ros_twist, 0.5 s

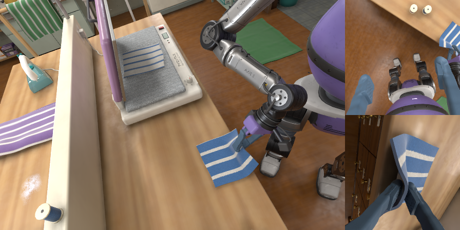R 392 -310 52, 40 -39 -83, 60 -57 56, 3. L 511 -53 392, 0 0 -100, 0 -100 0, 100. Camera 700 -249 657, -45 -42 -79, -46 87 -20

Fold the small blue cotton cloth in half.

right_twist: {linear: {x: 0.049, y: -0.042, z: 0.029}, angular: {x: 0.47, y: 0.50, z: 0.04}}
right_gripper: {position: 0.000}
left_twist: {linear: {x: 0.000, y: 0.000, z: 0.000}, angular: {x: 0.00, y: 0.00, z: 0.00}}
left_gripper: {position: 0.100}
